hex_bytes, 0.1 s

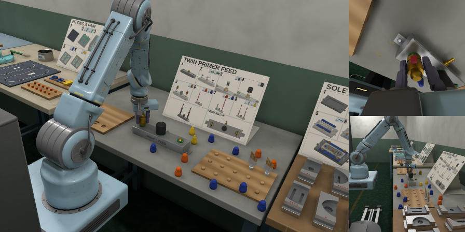R -106 601 1059, 0 100 0, 94 0 34, 30. Base. Camera 662, 3 47 88, 100 -7 0

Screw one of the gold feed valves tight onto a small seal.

80D8038008008038E2B59800800800
